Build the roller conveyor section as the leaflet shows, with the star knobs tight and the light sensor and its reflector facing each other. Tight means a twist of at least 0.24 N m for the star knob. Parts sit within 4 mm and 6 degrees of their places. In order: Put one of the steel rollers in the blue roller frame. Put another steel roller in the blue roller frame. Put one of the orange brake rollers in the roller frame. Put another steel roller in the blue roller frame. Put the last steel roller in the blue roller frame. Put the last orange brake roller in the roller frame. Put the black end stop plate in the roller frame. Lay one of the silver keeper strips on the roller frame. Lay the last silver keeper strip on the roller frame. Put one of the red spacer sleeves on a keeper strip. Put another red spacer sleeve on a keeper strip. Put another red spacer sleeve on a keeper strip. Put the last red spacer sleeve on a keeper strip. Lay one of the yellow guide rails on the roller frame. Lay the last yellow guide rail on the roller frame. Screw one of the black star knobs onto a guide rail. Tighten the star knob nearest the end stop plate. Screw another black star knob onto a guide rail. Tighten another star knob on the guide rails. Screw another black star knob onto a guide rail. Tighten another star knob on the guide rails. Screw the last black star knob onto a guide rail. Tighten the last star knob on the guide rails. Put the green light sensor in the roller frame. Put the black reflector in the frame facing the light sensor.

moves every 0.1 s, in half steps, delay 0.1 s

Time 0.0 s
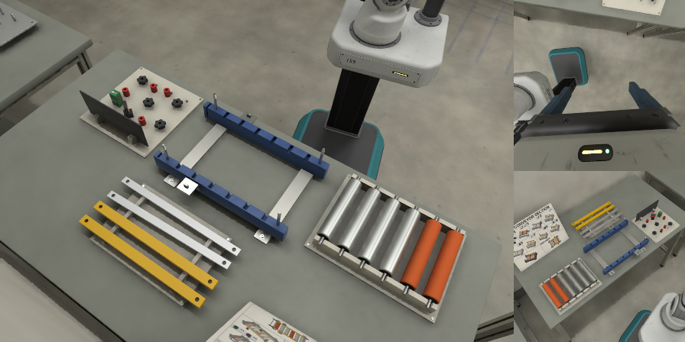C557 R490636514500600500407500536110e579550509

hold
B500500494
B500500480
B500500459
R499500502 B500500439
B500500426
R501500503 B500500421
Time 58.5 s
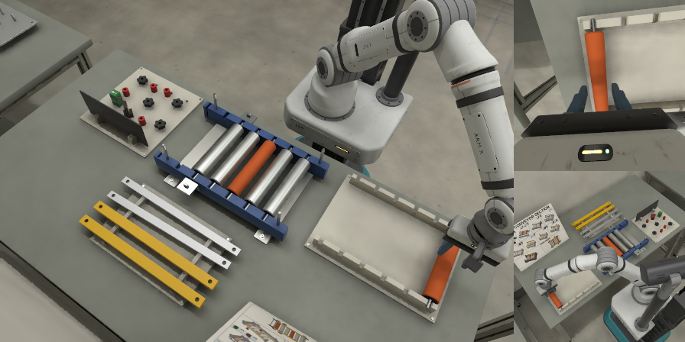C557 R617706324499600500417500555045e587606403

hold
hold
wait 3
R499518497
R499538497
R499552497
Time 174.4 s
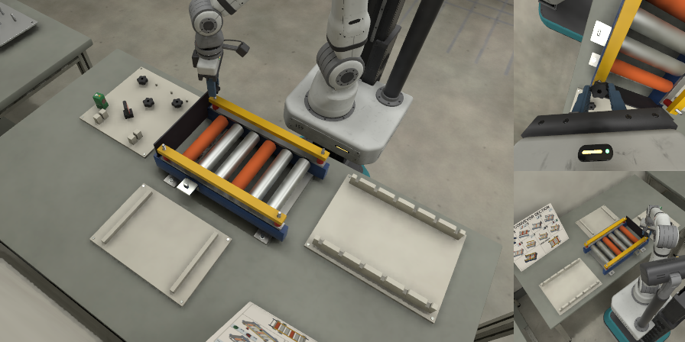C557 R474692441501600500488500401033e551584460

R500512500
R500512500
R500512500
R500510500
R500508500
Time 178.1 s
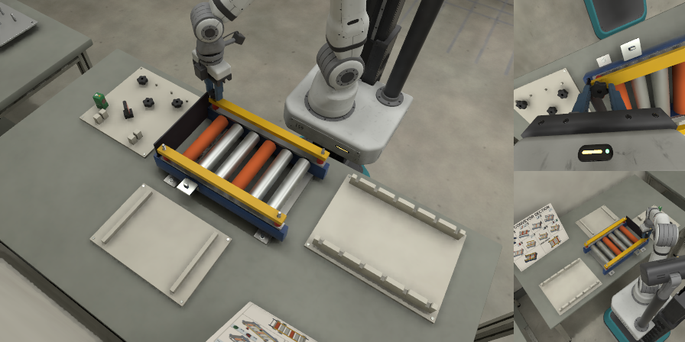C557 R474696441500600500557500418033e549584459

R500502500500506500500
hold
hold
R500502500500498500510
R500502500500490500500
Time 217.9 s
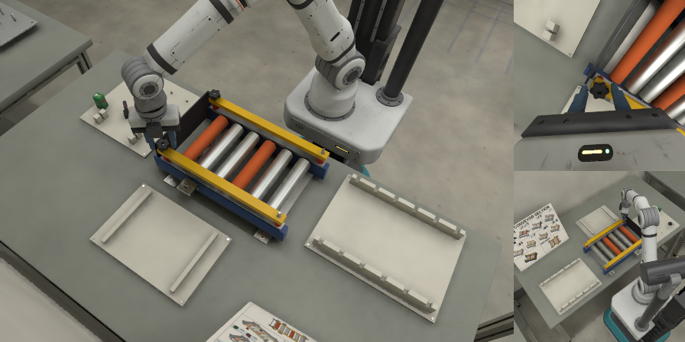C557 R444696395500600501595500531043e518598437

R500500500500380500500
R500500500500380500500
R500500500500380500500
R500500500500380500500
R502500501500380500500
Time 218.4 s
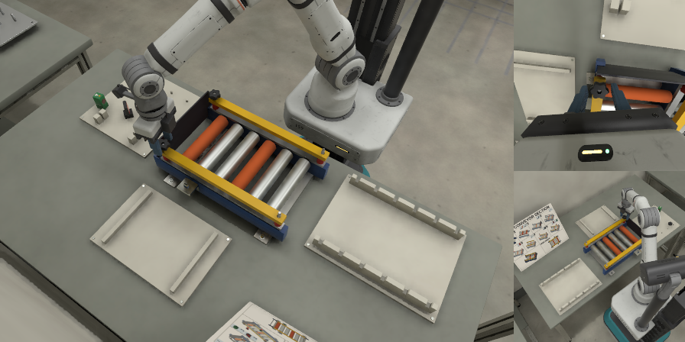C557 R444696395499600500515500599043e518598437

R502498501500380500500
R500498500500380500500
R500500500500380500500
R500500500500380500500
R500500500502380501500
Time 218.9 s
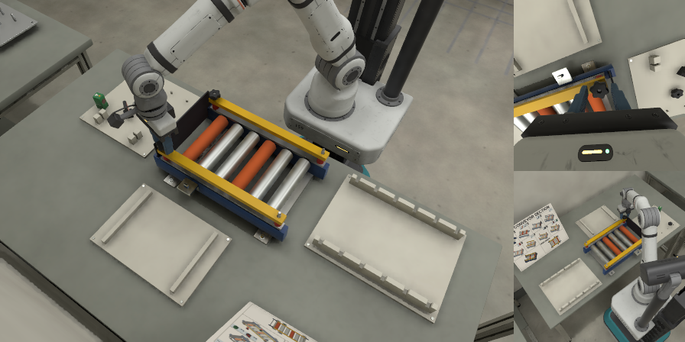C557 R444696395500600499425501567043e518598437

R500500500502380501500
R500500500500380500500
R499498502500380500500
R499498502500380500500
R500500500500380500500
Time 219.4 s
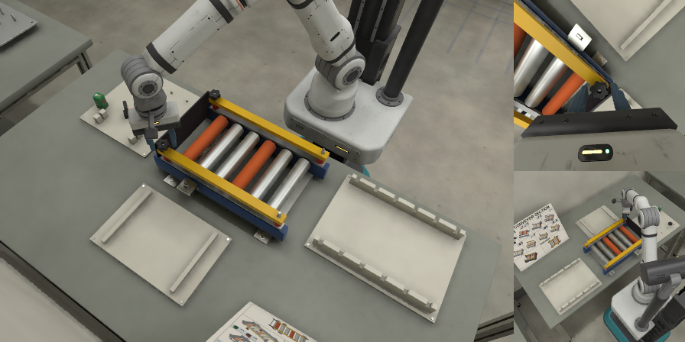C557 R444696395501600500412501453043e518598437

R500500500500380500500
R500498500500378500500
R500498500500380500500
R500500500500388500500
R500500500500428500500
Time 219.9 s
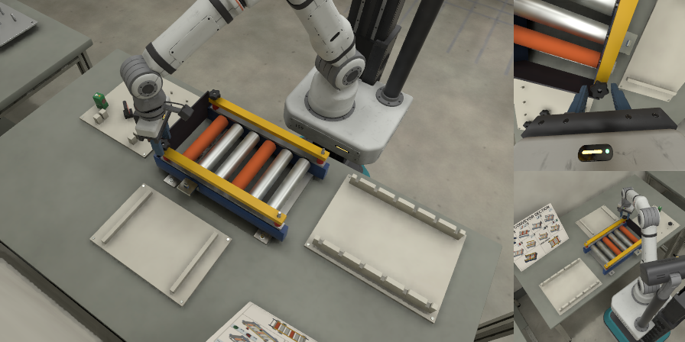C557 R444696395501600501502501400043e518598437

hold
hold
hold
R502500501500502500479
R502500501500510500500
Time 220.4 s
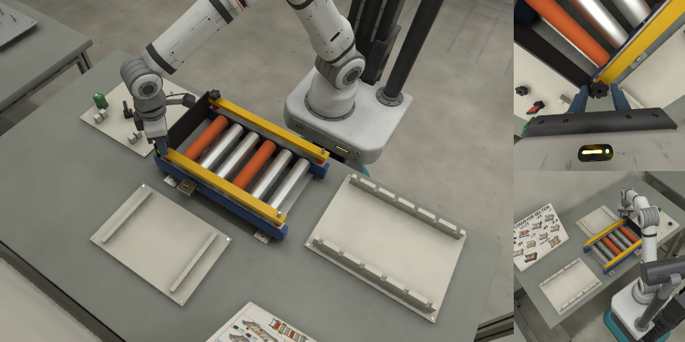C557 R444696395501600501523501403042e518598437

R500500500500550500500
R499500502500594500500
R499500502499616502500
R499500502500620500500
R499500502500620500500
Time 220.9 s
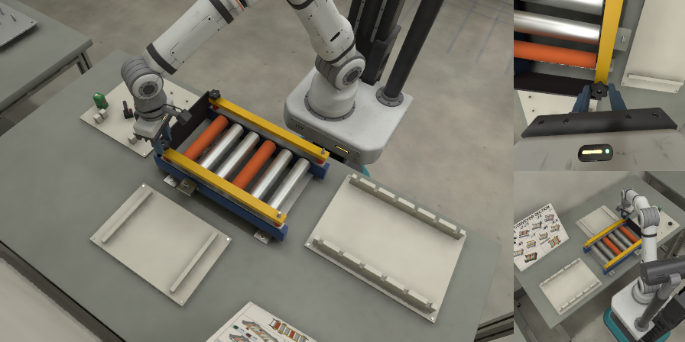C557 R444696395501600500457501410033e518598437

R499500502500620500500
R499500502500622500500
R499500502500622500500
R499500502500620500500
R499500502500620500500
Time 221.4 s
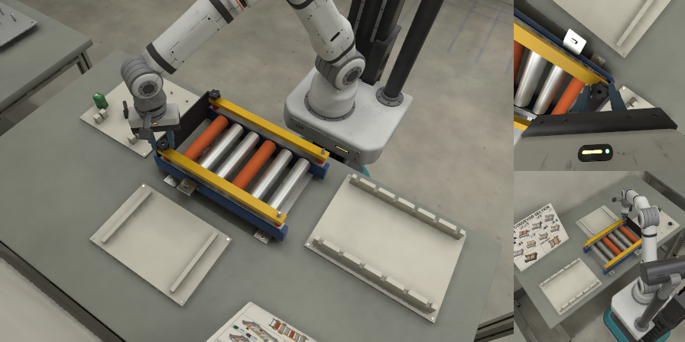C557 R444696395501600500400500499033e518598437

R499500502500620500500
R501500503500620500500
R501500503500620500500
R501500503500620500500
R501500503500620500500
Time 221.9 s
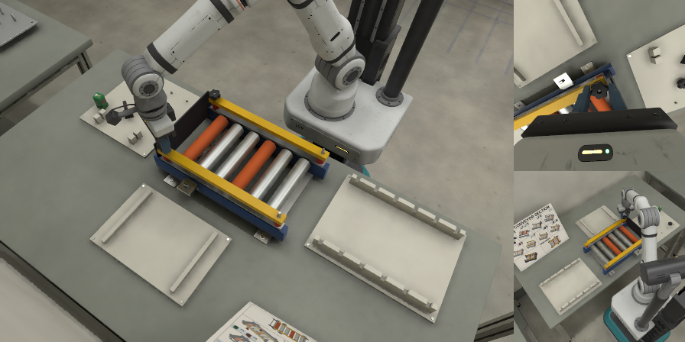C557 R444696395500600500464500593033e518598437

R501500503500622500500
R502500501500622500500
R502500501500620500500
R502500501498620499500
R502500501498620499500
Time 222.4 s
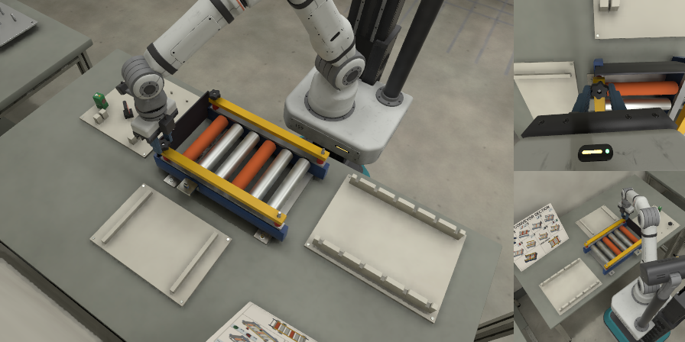C557 R444696395500600500567500574033e518598437

R500500500500620500500
R500500500500620500500
R500500500500620500500
R500500500500620500500
R500500500500620500500
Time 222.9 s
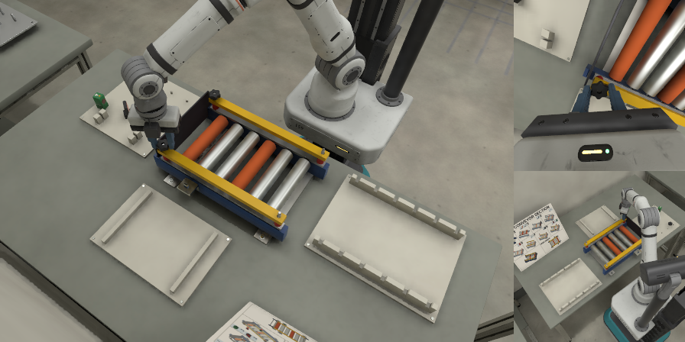C557 R444696395500600501596500473033e518598437

R500500500500612500500
R500500500500572500500
hold
R500500500500504500500
hold
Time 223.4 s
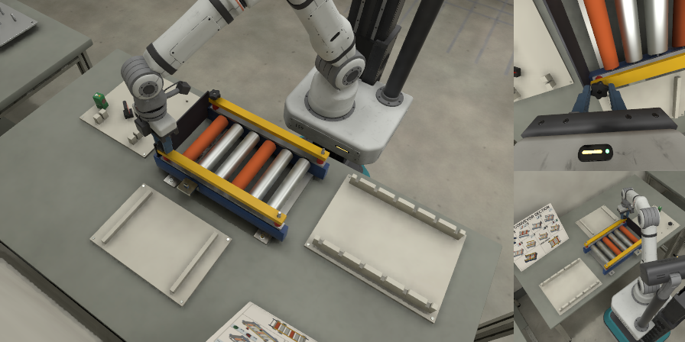C557 R444696395501600500569500428033e518598437

R500500500500500500510
hold
R500500500500490500500
R500498500499450502500
R500498500499406502500
R500500500500384500500
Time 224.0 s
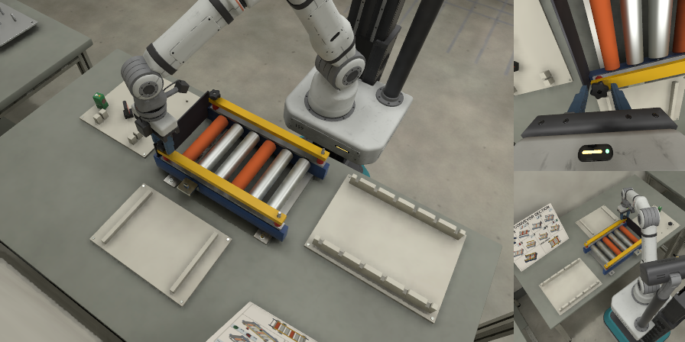C557 R444696395500600500584500447043e518598437

R500500500500380500500
R500500500500380500500
R499498502500380500500
R499500502500380500500
R500500500500380500500
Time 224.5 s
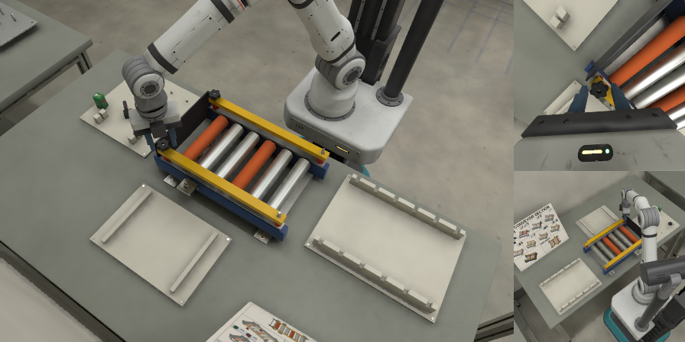C557 R444696395500600500591500541043e518598437

R500500500500380500500
R500500500500380500500
R500500500500380500500
R502500501500380500500
R500500500500380500500
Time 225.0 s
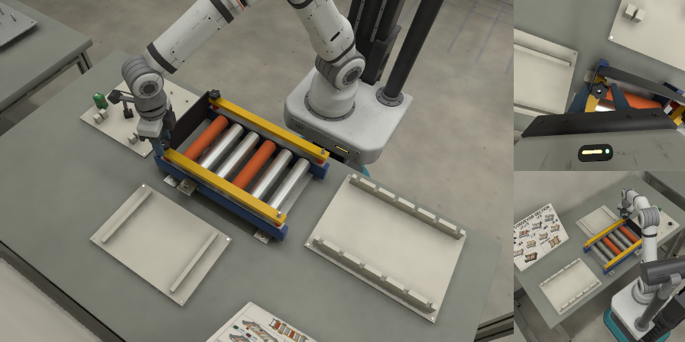C557 R444696395500600499504501600043e518598437

R500500500500380500500
R500500500499380502500
R500498500499380502500
R500498500502380501500
R500500500502380501500
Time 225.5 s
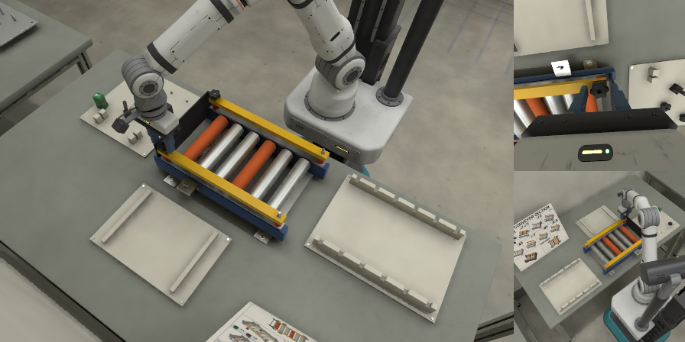C557 R444696395500600499408501538043e518598437

R500500500500380500500
R502498501500380500500
R500500500500380500500
R500500500500380500500
R499500502500380500500
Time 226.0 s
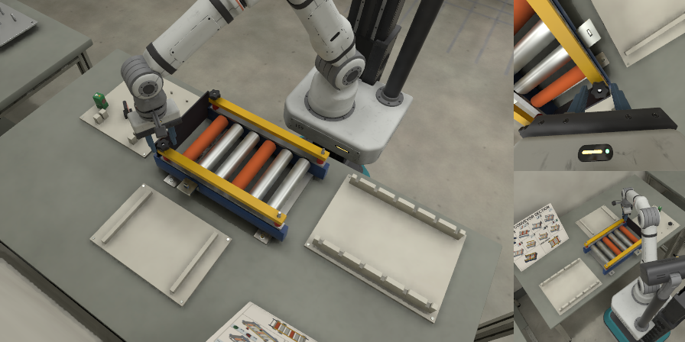C557 R444696395501600500418501443043e518598437

R499498502500380500500
R500500500500380500500
R500500500500388500500
R500500500500428500500
R500498500498472499500
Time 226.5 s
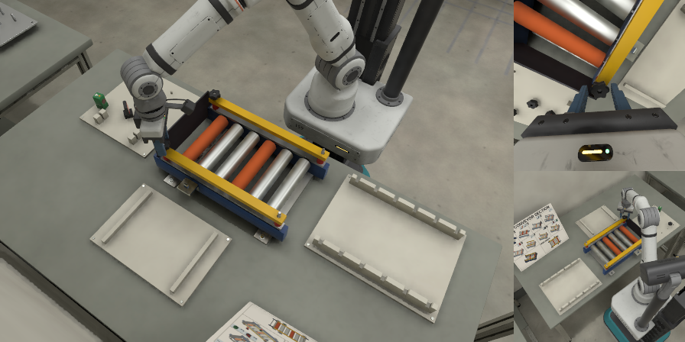C557 R444696395500600501518501402043e518598437

hold
hold
R500500500500502500479
R500500500500510500500
R500500500500552500500
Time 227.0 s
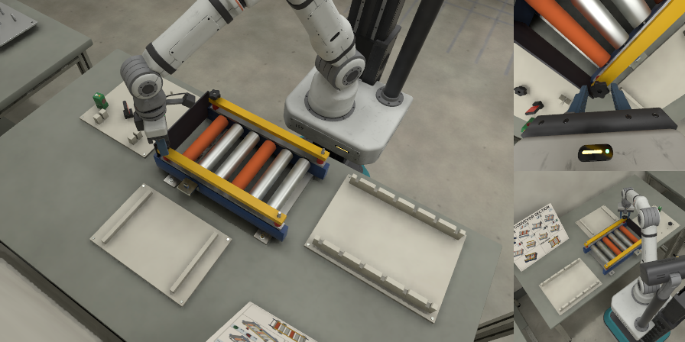C557 R444696395501600500523500403043e518598437

R502500501500594500500
R501500503502616501500
R502500501500620500500
R500500500500620500500
R500500500500620500500
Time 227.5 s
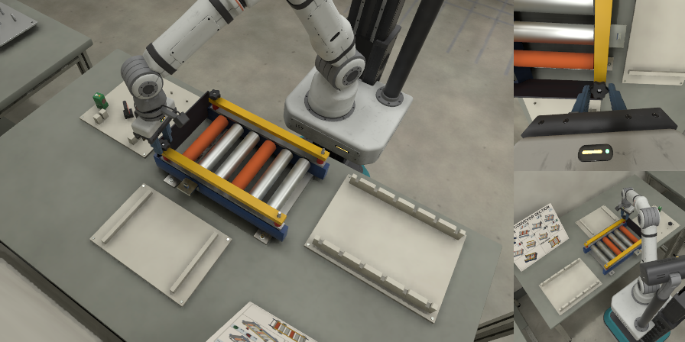C557 R444696395500600500438500422033e518598437

R500500500500622500500
R500500500501622498500
R500500500500620500500
R500500500500620500500
R500500500500620500500
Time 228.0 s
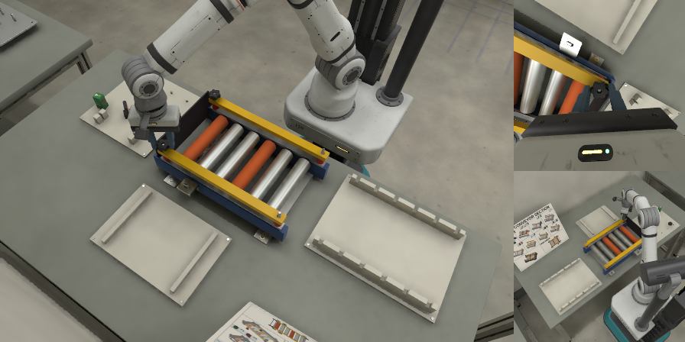C557 R444696395500600500402500521033e518598437

R500500500500620500500
R500500500498620499500
R500500500498622499500
R500500500498622499500
R500500500498620499500
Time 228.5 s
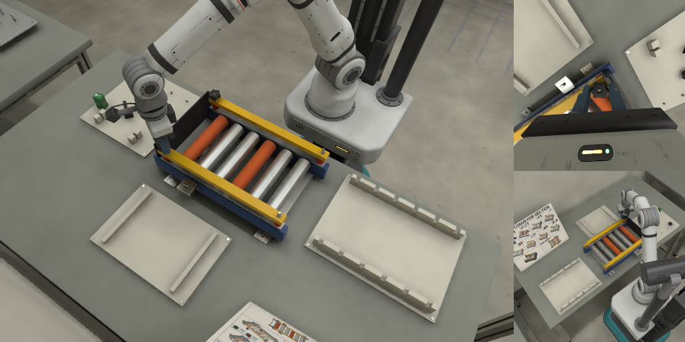C557 R444696395499600500475500597033e518598437

R499500502498620499500
R499500502498620499500
R499500502500622500500
R499500502500622500500
R499500502500620500500
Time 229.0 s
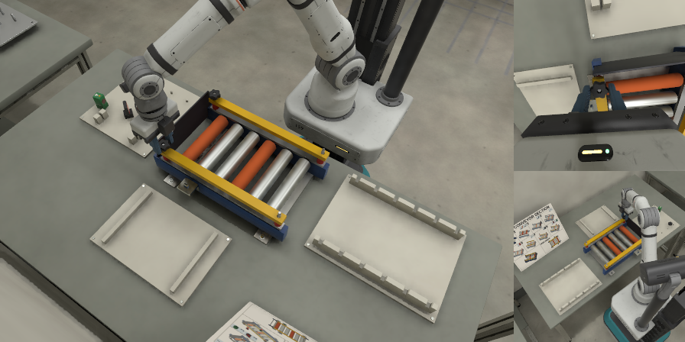C557 R444696395500600500576500565033e518598437

R499500502500620500500
R499500502500620500500
R499500502500620500500
R499500502500622500500
R499500502500614500500
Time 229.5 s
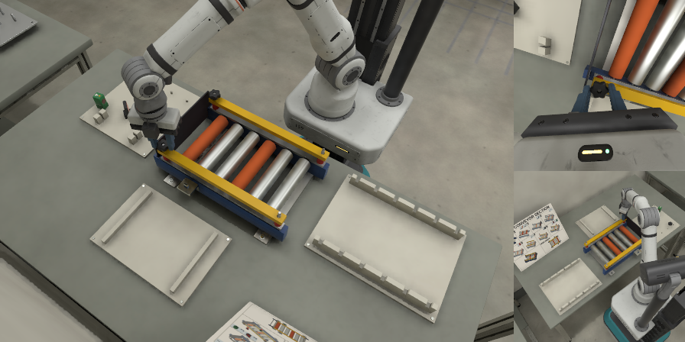C557 R444697395500600500596500473033e518598437

R499500502500572500500
hold
R499500502500504500500
hold
R499500502500500500510
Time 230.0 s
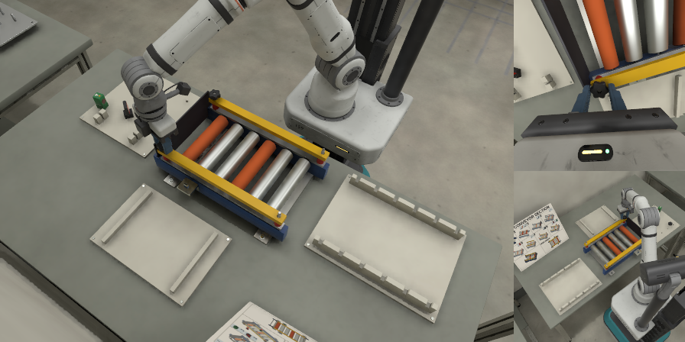C557 R444697395500600500568500426033e518598437

R499500502500498500500
R499500502500488500500
R500500500500448500500
R500500500500406500500
R500498500500384500500
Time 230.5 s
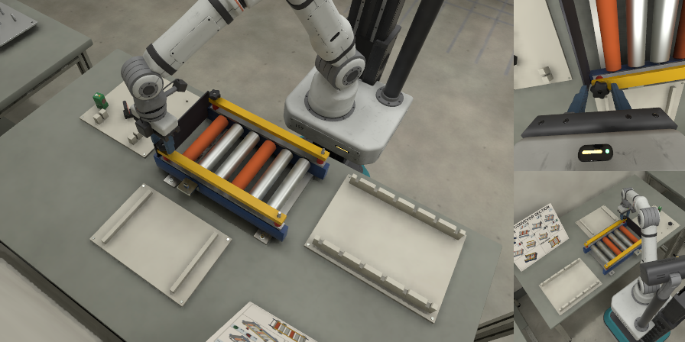C557 R444697395500600501589500455043e518598437

R500498500500380500500
R502500501500380500500
R500500500500380500500
R500500500500380500500
R500500500500380500500
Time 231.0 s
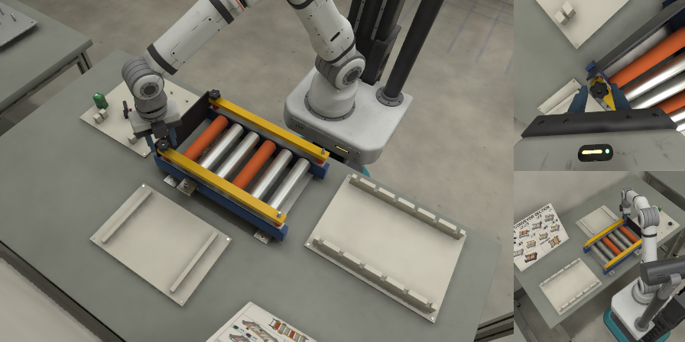C557 R444697395500600500586500550043e518598437

R500500500500380500500
R500498500500380500500
R502500501500380500500
R502500501500380500500
R500500500500380500500
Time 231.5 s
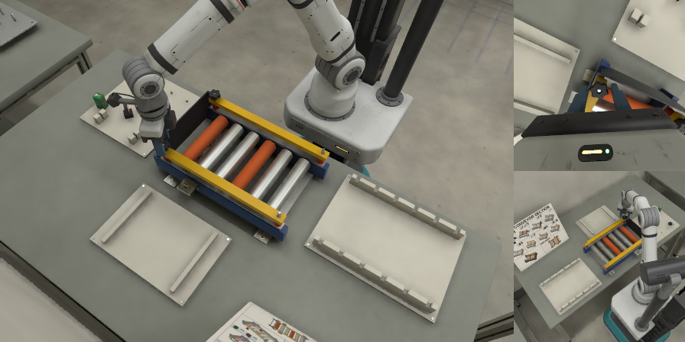C557 R444697395499600500483500599043e518598437

R500498500500380500500
R500500500500380500500
R500500500500380500500
R500500500502380501500
R500500500502380501500
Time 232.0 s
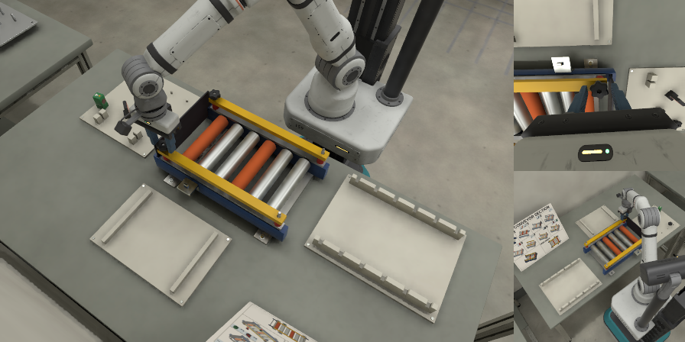C557 R444697395500600499408501539043e518598437

R500500500500380500500
R500500500500380500500
R500498500500380500500
R500498500500380500500
R500500500500380500500
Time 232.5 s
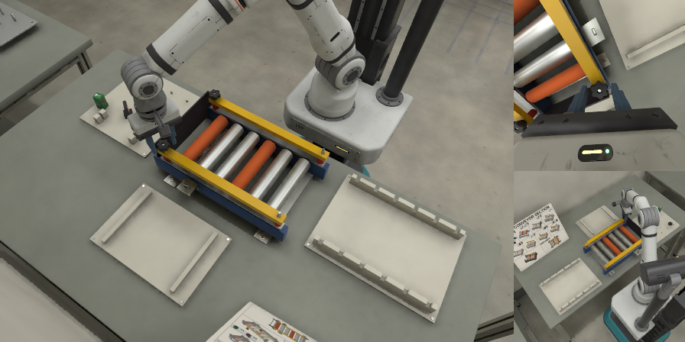C557 R444697395501600500424501435043e518598437

R500500500500380500500
R500500500500380500500
R499498502500388500500
R500498500498428499500
R502500501498472499500
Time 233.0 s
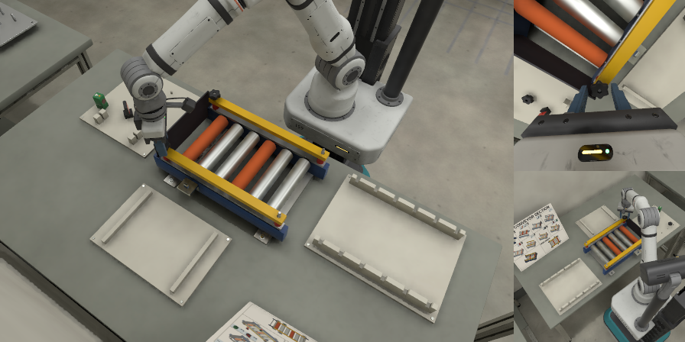C557 R444697395501600501517501402043e518599436

hold
hold
R500498500500502500478
R500498500500510500500
R500500500500552500500
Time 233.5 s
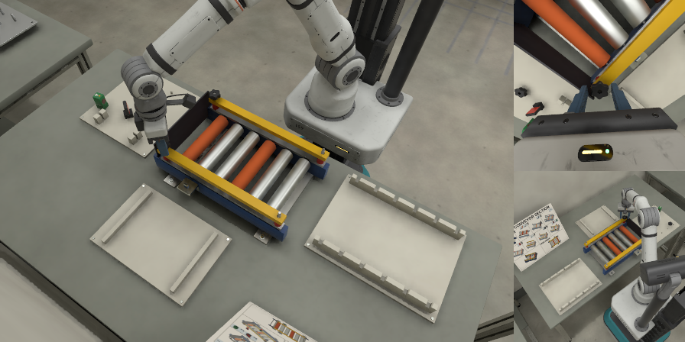C557 R444697395501600500520500402043e518598437

R500500500500594500500
R499500502502616501500
R499500502502620501500
R499500502500620500500
R499500502500620500500
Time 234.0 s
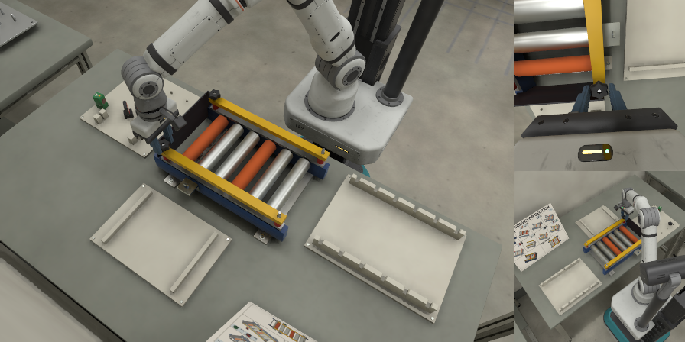C557 R444697395500600500429500430034e518598437

R499500502500620500500
R499500502500620500500
R499500502500620500500
R499500502500620500500
R499500502500620500500
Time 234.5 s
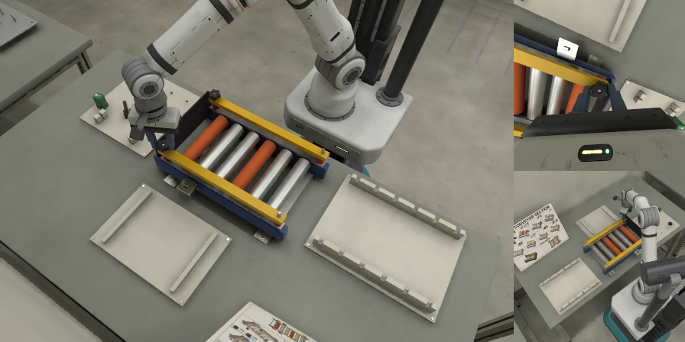C557 R444697395500600500402500521034e518598437

R499500502500622500500
R499500502500622500500
R501500503498620499500
R501500503498620499500
R501500503500620500500
